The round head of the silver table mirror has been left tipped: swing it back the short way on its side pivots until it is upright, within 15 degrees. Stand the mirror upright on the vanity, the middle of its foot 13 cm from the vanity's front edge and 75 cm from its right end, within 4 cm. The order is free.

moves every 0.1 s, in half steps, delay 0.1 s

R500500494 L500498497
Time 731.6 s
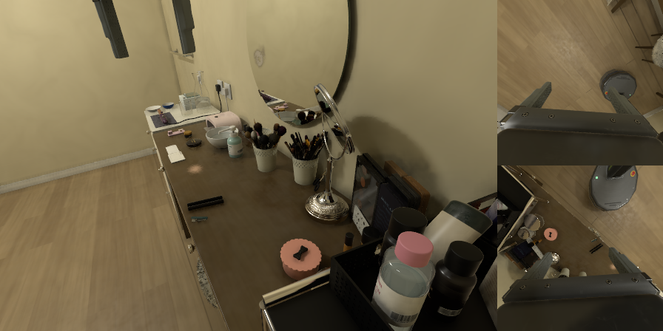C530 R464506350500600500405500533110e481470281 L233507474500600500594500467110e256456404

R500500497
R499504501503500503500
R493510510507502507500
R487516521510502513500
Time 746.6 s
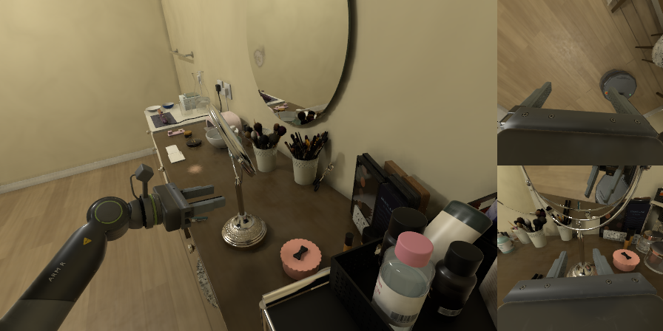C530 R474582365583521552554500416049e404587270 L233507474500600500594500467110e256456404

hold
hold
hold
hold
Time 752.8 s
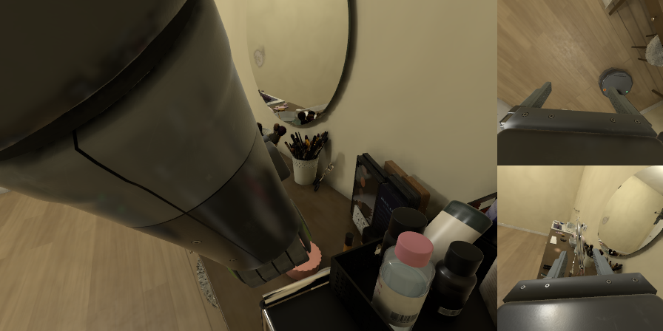C530 R488542344480504598589459520049e479478258 L233481474500600500594500467110e257432404

hold
hold
R496498499
hold
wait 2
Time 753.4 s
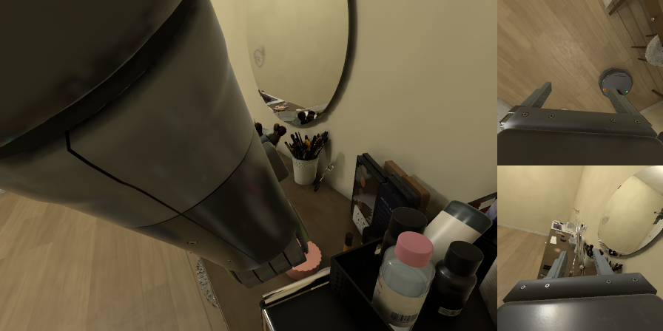C530 R488542344480504598589459520049e479478258 L233481473500600500594500467110e257432404

R497498508
R496498518
R496498524
R494500528501500501497
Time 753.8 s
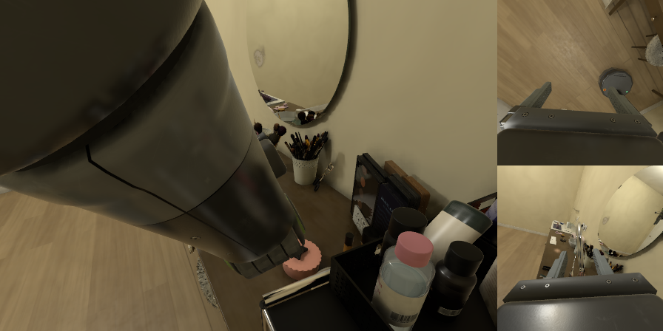C530 R487542347480504598589459520049e479479258 L233481473500600500594500467110e257432404

R491500531
R490500533
R490500533499500499494
R491500531499500499494
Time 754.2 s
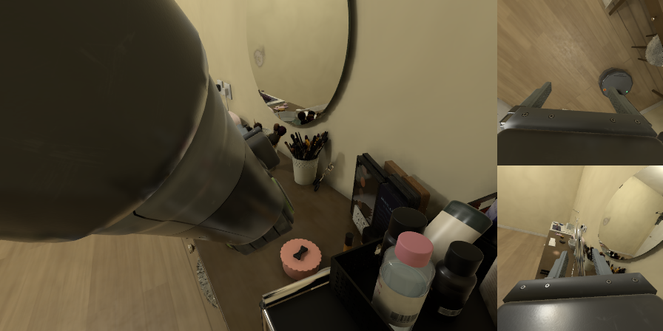C530 R486543355480503598589459520043e478486256 L233481473500600500594500467110e257432404

R494500525500500500495
R496500518
R496498510
hold
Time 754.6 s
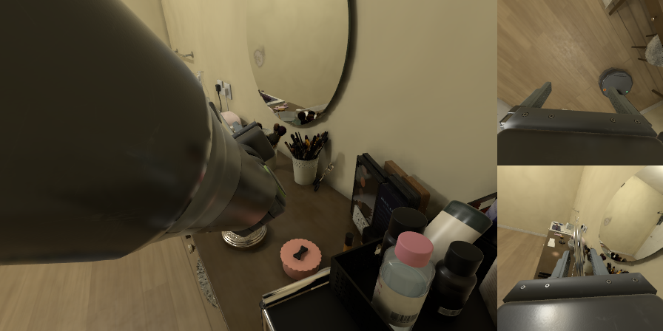C530 R485543361480503598589459520038e478491256 L233481474500600500594500467110e257432404

hold
R500498497500500500494
hold
R500498497501500499494
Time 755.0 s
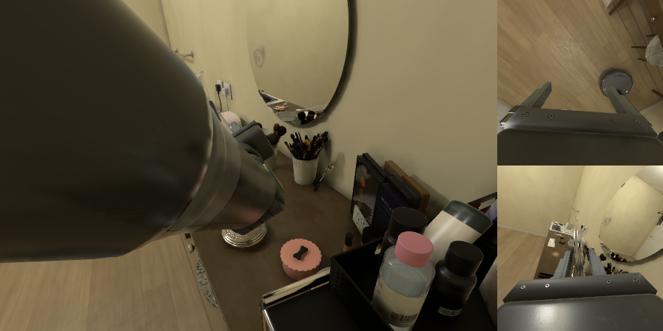C530 R485543361480503598589459520032e478491256 L233481473500600500594500467110e257432404

hold
R497498497500500500494
hold
R499500499500500500494
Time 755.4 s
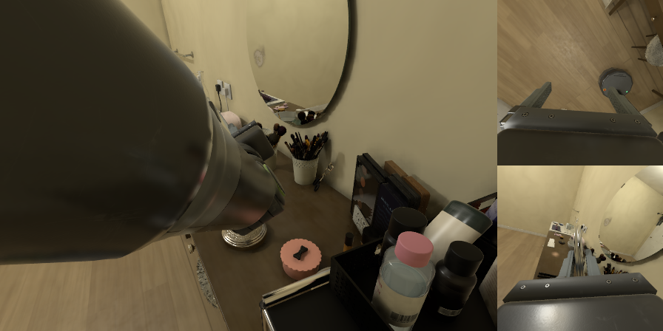C530 R485543361480503598589459520020e478491256 L233481473500600500594500467110e257432404

hold
R500498497500500500495
hold
hold
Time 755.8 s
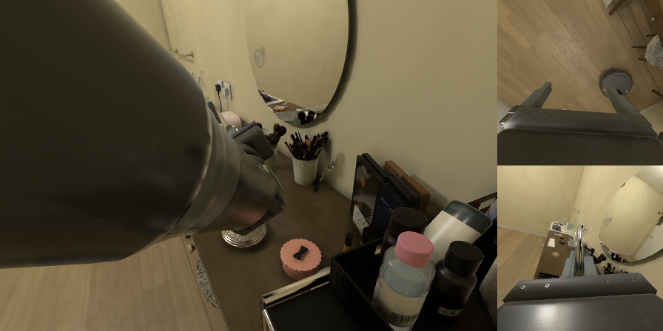C530 R485543361479503598589459520012e478491256 L233481474500600500594500467110e257432404

hold
R499498499500500500496
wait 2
R500498497500502503500
R500496497499502504500
R501498499499500507500
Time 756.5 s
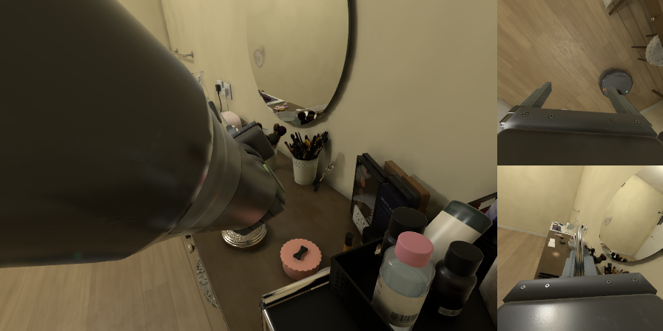C530 R485543361480503598589460520012e478491256 L233481473500600500594500467110e257432404

R501498499499500510500
R501498499499500510500
R503498497497500511500
R503498497499500513500
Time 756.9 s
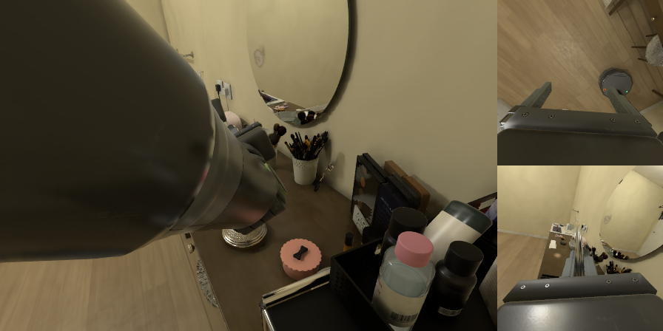C530 R485543361480503598592466520012e478491257 L233481473500600500594500467110e257432404

R501498499497500514500
R503498497497500514500
R504498499497500514500
R503498500497500514500
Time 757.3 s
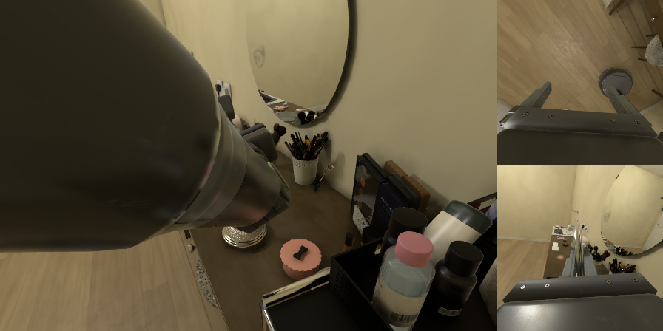C530 R486542361479503598595475521012e478491257 L233481473500600500594500467110e257432404

R503498497497500514500
R503498500497500514500
R503498500497500514500
R501500499499500513500
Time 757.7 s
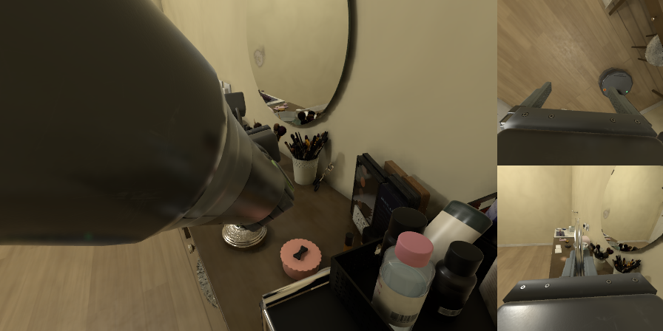C530 R487542361479503598597486521012e479491257 L233481474500600500594500467110e257432404

R501500499497500511500
R500500500497500511500
R500500500497498511500
R500500497497498508500
